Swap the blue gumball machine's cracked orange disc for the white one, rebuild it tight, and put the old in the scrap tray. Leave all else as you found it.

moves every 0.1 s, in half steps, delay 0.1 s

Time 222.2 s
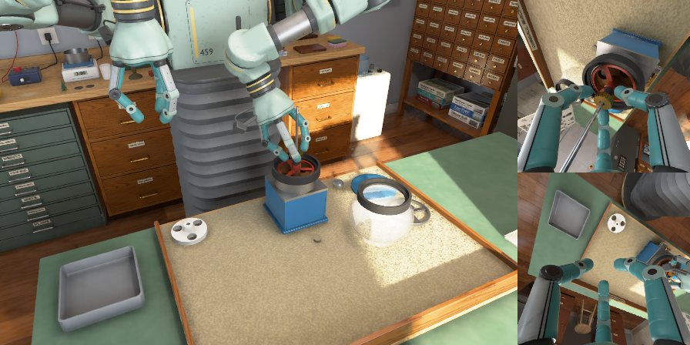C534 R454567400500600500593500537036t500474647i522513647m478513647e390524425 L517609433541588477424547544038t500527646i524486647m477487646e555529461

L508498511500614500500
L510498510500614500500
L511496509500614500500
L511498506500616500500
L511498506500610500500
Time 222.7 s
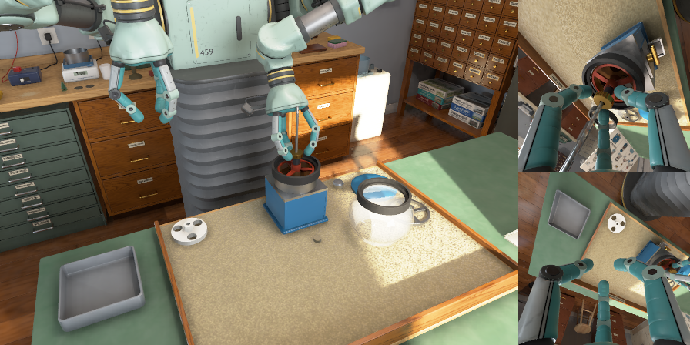C534 R454567400500600500593500537036t500474647i522513647m478513647e390524425 L518609434513588455476547585038t500527646i524486647m477487646e570525470

L507496504499582501500
L504496504
hold
hold
hold
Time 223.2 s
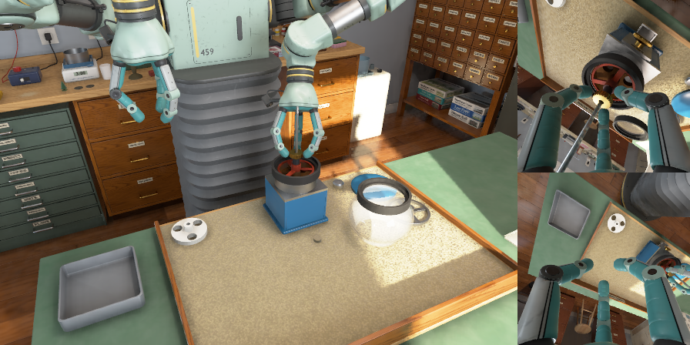C534 R454567400500600500593500537036t500474647i522513647m478513647e390524425 L519609434492588453514547587038t500527646i524486647m477487646e582525480

hold
Lt500496500i496502500m503501500
L501498504500498500500t500488500i490506500m509505500
Li490506500m509505500
L500498503500492500500t500495500i491506500m509505500
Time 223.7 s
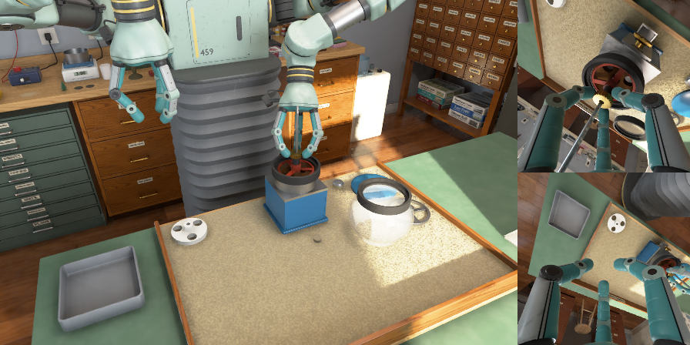C534 R454567400500600500593500537036t500474647i522513647m478513647e390524425 L519609434493588453514547587027t500520647i519489647m481489647e583525480

L496498501500464500500t500498498i495503497m504502498
L493500501500430500500t500492496i488507493m510506494
L490500501500402500500t500486493i481510488m516509490
L487498501500390500500t500486493i480510489m516510490
L489496500500386500500
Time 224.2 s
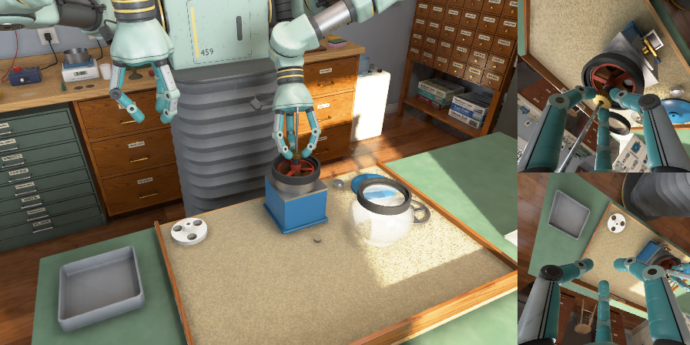C534 R454567400500600500593500537036t500474647i522513647m478513647e390524425 L519610434509588454483547587023t500518646i518490647m483490646e576525474

L487496498500384500500
L489496497500384500500i482509490
L490496496500384500500e426528455
L492496494500384500500e436532462
L493496493500384500500e448534469
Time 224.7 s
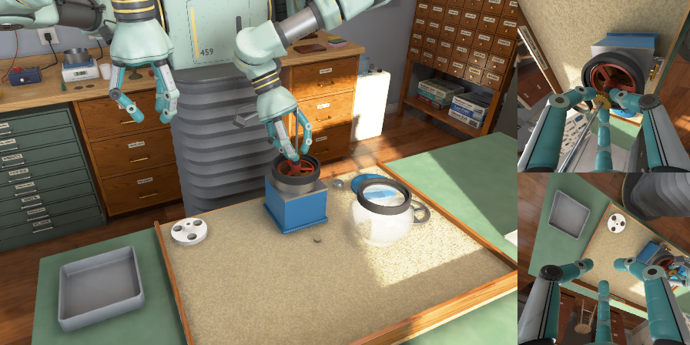C534 R454567400500600500593500537036t500474647i522513647m478513647e390524425 L518610433539588474427547550023t500518646i518490646m482491646e558527463

L494494491500384500500e455536474
L496494490499384499500e466538480
L499494490497384500500
L500494489497384500500
L502494490499384501500m518508491
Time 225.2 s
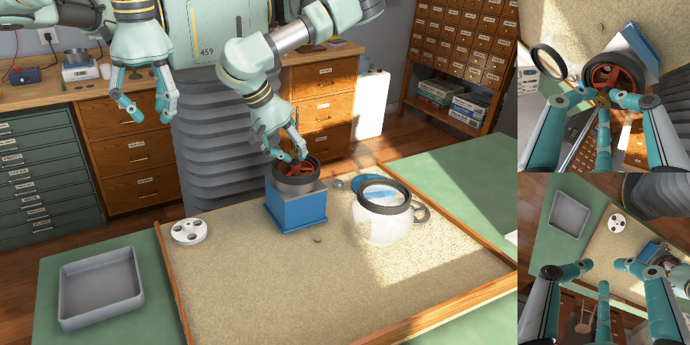C534 R454567400500600500593500537036t500474647i522513647m478513647e390524425 L517610433547588509413547485023t500517646i518490646m482491646e550534458

L504494490499384501500
L506494492499384501500
L509494492499384501500
L509494492499384501500
L511494495500384500500e542554512
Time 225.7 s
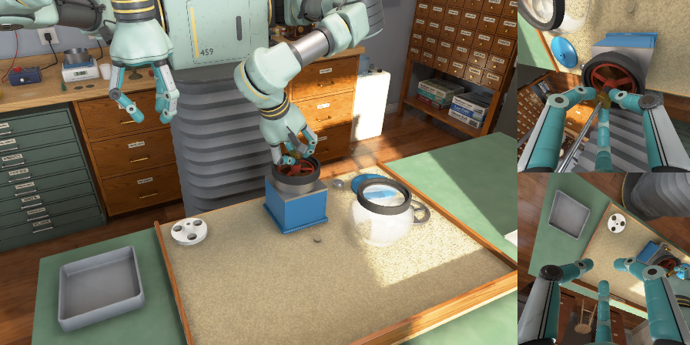C534 R454567400500600500593500537036t500474647i522513647m478513647e390524425 L518610432527588539449547428023t500517646i518490647m483490646e551541457

L511496495500384500500e555560519
L511494497500384500500e563566528
L513494499499384501500
L513494502499384501500
L514494503499384501500t500489495i480508490m515509492
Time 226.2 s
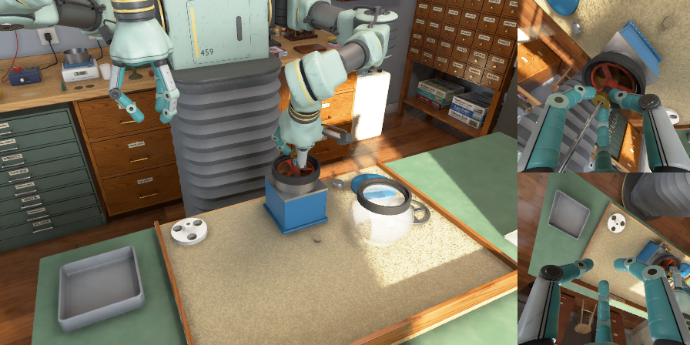C534 R454567400500600500593500537036t500474647i522513647m478513647e390524426 L518610431493588547513547413023t500517646i519490647m484490646e562553461

L514494506500384500500
L513494507500382500500i479508489
L511494509500382500500
L510494510500382500500e554596573
L508494511500382500500m516507492e543598576
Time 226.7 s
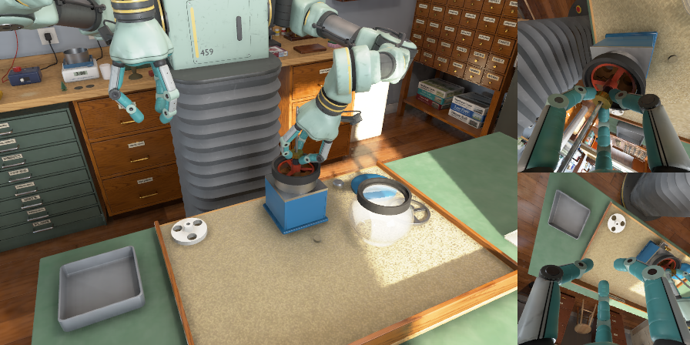C534 R454567400500600500593500537036t500474647i522513647m478513647e390524426 L519610432463588528570547447023t500517646i518490646m483490646e577569473

L507494513500382500500
L504494513500382500500
L503496514500384500500
L500496514501384501500
L500496514501384501500
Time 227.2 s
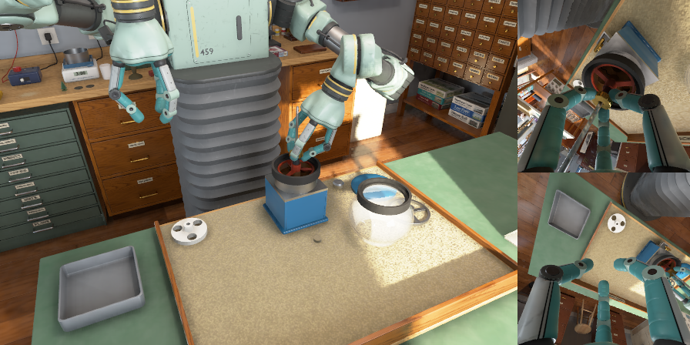C534 R454567400500600500593500537036t500474647i522513647m478513647e390524425 L520610432454589493588546511023t500517646i518489646m483490646e584587487

L497494514500388503500m517507491
L497494511500418503500
L497494508500450503500
L500494506
hold
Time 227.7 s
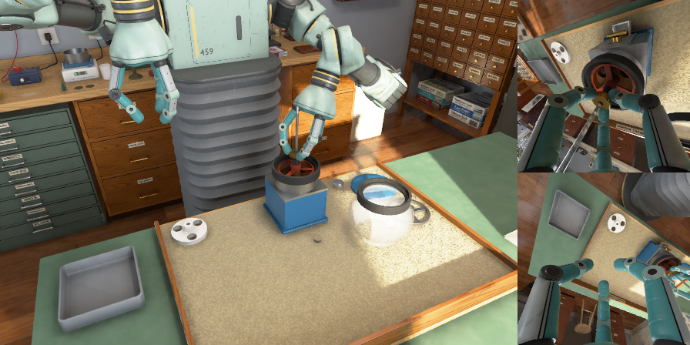C534 R454567399500600500593500537036t500474647i522513647m478513647e390524425 L520609433464588469566548558023t500517646i518489646m483490646e583596493

hold
hold
L501494504501502499500t500492496i485507493m514505493
L501494504501510499500t500497499i495502498m505502498
L501496501501538499500t500501500i501500500m499500500e502490490
L503496497501572499500t500502500i501499500m498499500
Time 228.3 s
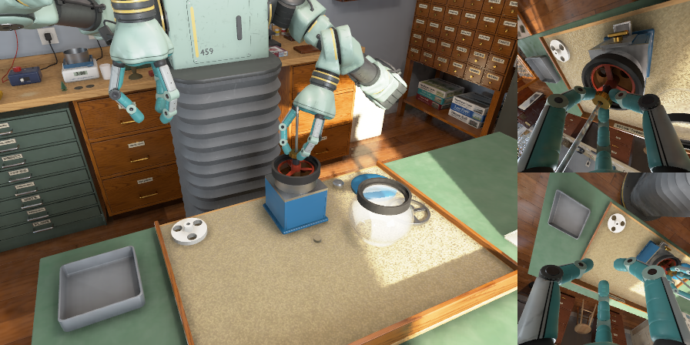C534 R454567400500600500593500537036t500474647i522513647m478513647e390524425 L520609433464588469566547558024t500518646i519488647m482490646e583596493

L503496494500598500500t500503500i502499500m498498500
L503496492500610500500t500504500i503499500m498497500
L502496490499614501500t500507500i505498499m496496500
L502498490499616501500i503499499
L500498492499616501500t500504500i501500500m498499500
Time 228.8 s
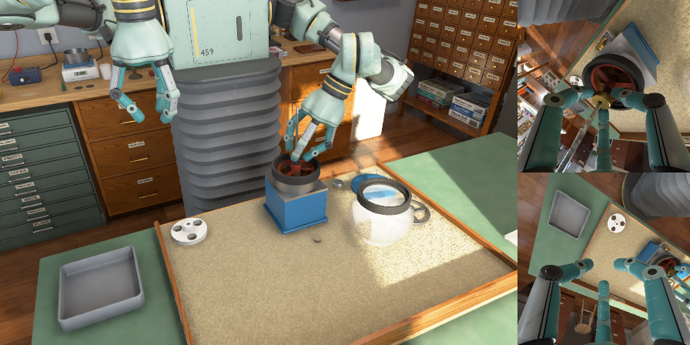C534 R454567400500600500593500537036t500474647i522513647m478513647e390524425 L520609432453588497588547507036t500524646i523486647m477487646e584588488

L497496491499616501500
L496496493499616501500
L494496494499616501500
L493496496500616500500
L493494496499616499500e421408424
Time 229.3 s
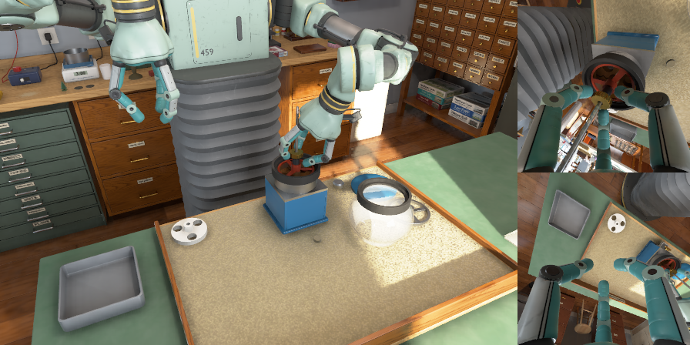C534 R454567400500600500593500537036t500474647i522513647m478513647e390524425 L519610432464588531567548443038t500527646i524487647m476486646e579570474

L492494497499616499500e416416434
L493494498499616501500
L492496500500616500500
L491496503500616500500
L490498504500618500500
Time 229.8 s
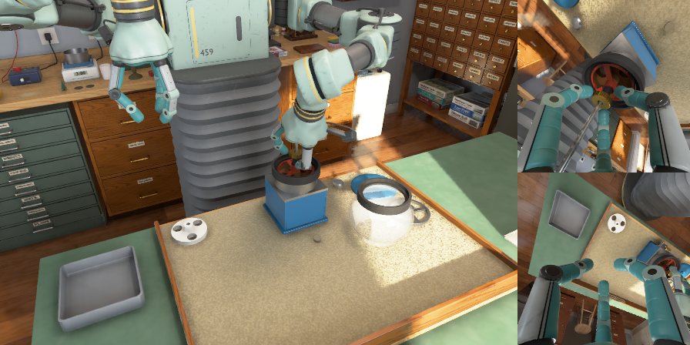C534 R454567400500600500593500537036t500474647i522513647m478513647e390524425 L518609431495588547508547412038t500527646i523487647m476486646e564554462

L491498506500616500500
L491498506500616500500
L491498508500616500500
L493498510500616500500e469462494
L494498511500616500500e477464497
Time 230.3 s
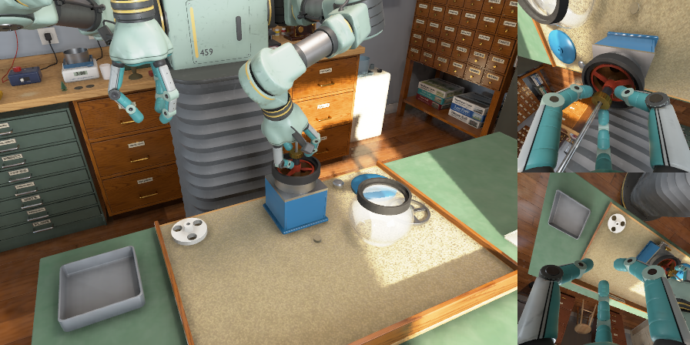C534 R453567400500600500593500537036t500474647i522513647m478513647e390524425 L517609431530588537444547432038t500527646i523487647m476486646e551542457

L496498513500616500500
L497498514500616500500
L498498516500616500500
L500498514500616500500
L503496514500616500500e532468519
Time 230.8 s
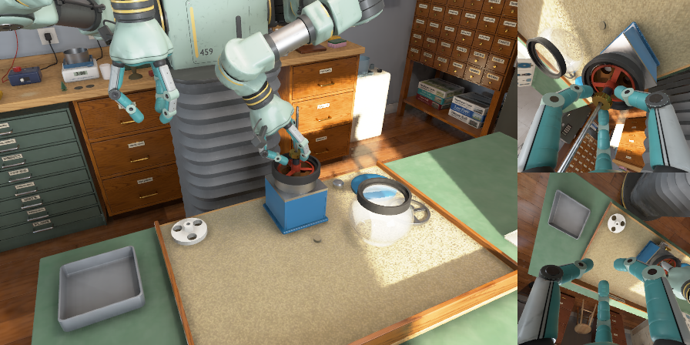C534 R454567400500600500593500537036t500474647i522513647m478513647e390524425 L517609432547588505412547491038t500527646i523487647m476486646e549534457

L503496514500616500500
L505496514500614500500
L505498514500614500500
L507498513501614501500
L508498511501616501500
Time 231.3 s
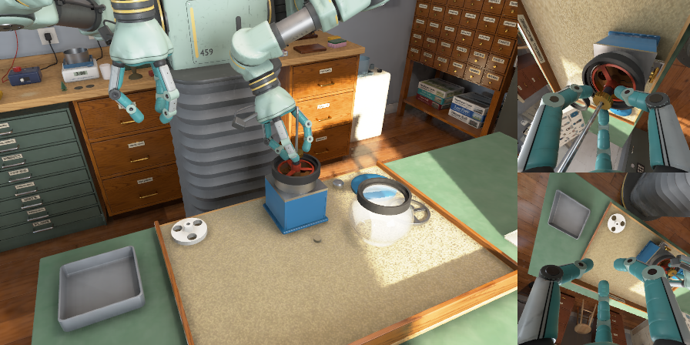C534 R454567400500600500593500537036t500474647i522513647m478513647e390524425 L518609433537588470431548555038t500527646i523487647m476486646e557527462

L508496509501616501500
L510496507500616500500
L511496506499616501500
L511496506499610501500
L508496506499580501500
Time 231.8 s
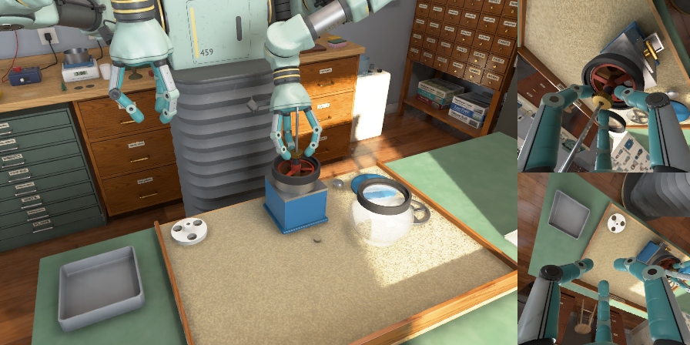C534 R454567400500600500593500537036t500474647i522513647m478513647e390524425 L518609434506588454490547588038t500527646i523487647m476486646e573524473

L504496504
L500496503500520500500
hold
L500498500500502500500
hold
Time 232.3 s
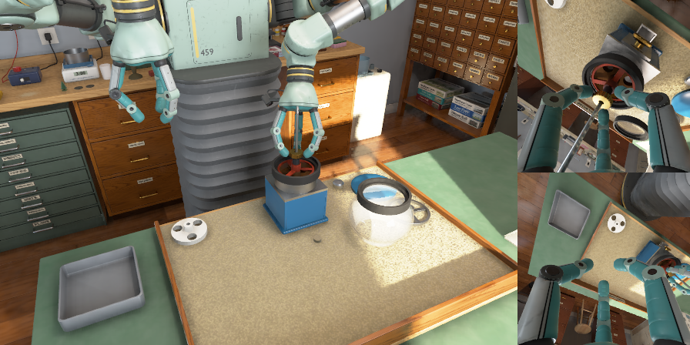C534 R454567400500600500593500537036t500474647i522513647m478513647e390524425 L519609434492588454514547587038t500527646i523487647m476486646e583525480

Lt500497500i496502500m503502500
L500498503500498500500t500489500i489506500m510506500
Li489506500
L497498503500496500500t500490500i496502499m510506500
L497500503500492500500t500500498i495503496m503502497
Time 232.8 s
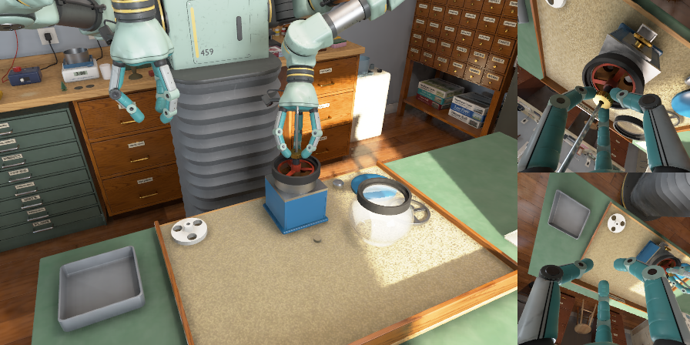C534 R454567400500600500593500537036t500474647i522513647m478513647e390524425 L519609434493588454514547587026t500519647i518489648m481489648e583525480

L496500501500464500500t500496496i490506493m508505494
L493500501500430500500t500492494i484509491m514507491
L491498503500404500500t500490495i483509491m516508491
L489496503500390500500t500490495i482509491m515508492
L489496503499386499500
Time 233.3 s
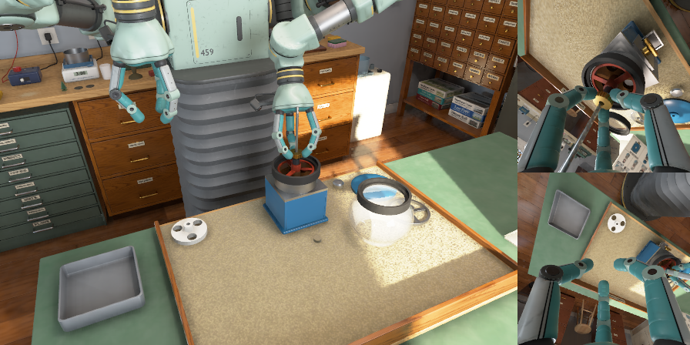C534 R454567399500600500593500537036t500474647i522513647m478513647e390524425 L519610433509589454483547587023t500519645i518491646m483490645e576525474

L489494500499382499500
L490494498499382499500i483508491e415522446
L492494497500382500500
L490494496500384500500
L492494494499384501500
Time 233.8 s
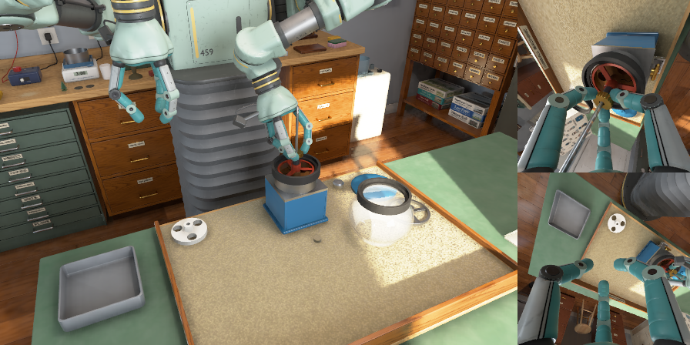C534 R454567400500600500593500537036t500474647i522513647m478513647e390524425 L518609433539588474427547550023t500519645i518491646m482491645e558527463

L493494493499384501500
L496494490499384501500
L497494489500382500500
L499494490500384500500e479542484
L500494489500384500500e493546490
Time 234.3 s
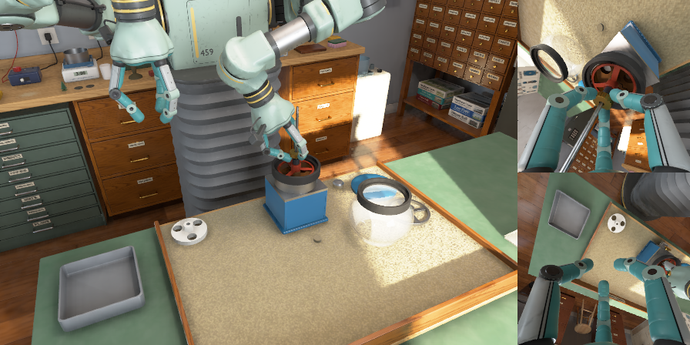C534 R454567400500600500593500537036t500474647i522513647m478513647e390524425 L518609433546588509413547485023t500518645i517490646m482491646e550533458

L502494490497384500500
L504494490497384500500
L506494492497382500500m517507492
L507494493500382500500
L509494494500382500500
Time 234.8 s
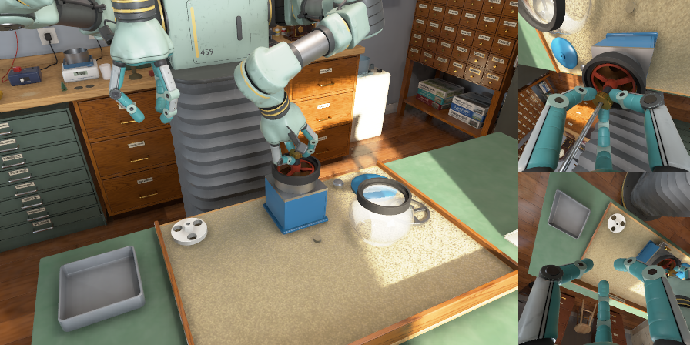C534 R454567400500600500593500537036t500474647i522513647m478513647e390524425 L518609432528588538448547428023t500518645i518490646m482490646e551541457

L510494496500384500500
Re506502497 L511494497499384501500e566564528
L511494500499384501500e572572534
L513494502499382501500e578576544
L511494503500382500500e577580551
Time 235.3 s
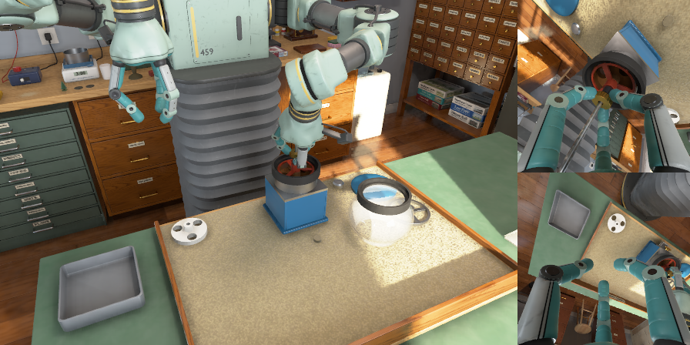C534 R454567400500600500593500537036t500474647i522513647m478513647e390524425 L518609432493588547513547413023t500518645i519490646m483490646e562552461

L513494504500382500500t500491496i480507491m514508492e577588562
L511494506500382500500
L513494507500382500500
L511494509500382500500
L510494510500382500500
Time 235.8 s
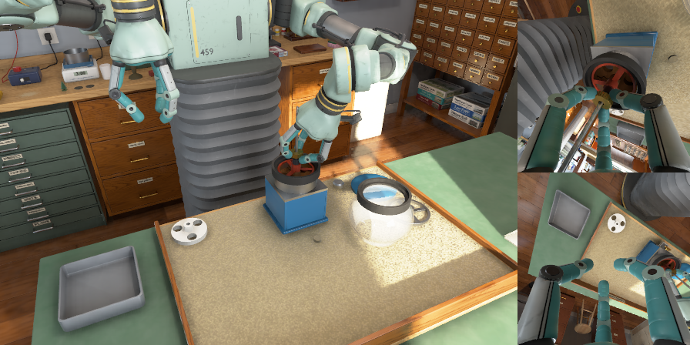C534 R454567400500600500593500537036t500474647i522513647m478513647e390524425 L519609432463588528570547447023t500518645i518490646m483490645e577569473

L507494510500382500500
L505494511499382501500
L504494513499382501500e512582561
L501494513499382501500
L500494514501382501500m516507492
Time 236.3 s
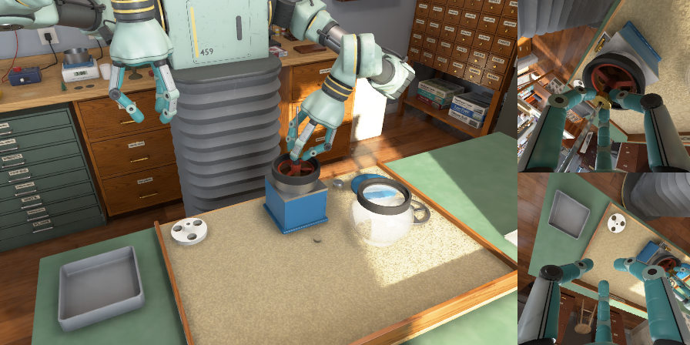C534 R454567400500600500593500537036t500474647i522513647m478513647e390524425 L519609433454588494588547512023t500518645i518490646m482490646e584586487

L498494513501388501500
L498494510500418503500
L498494507499452501500
hold
hold
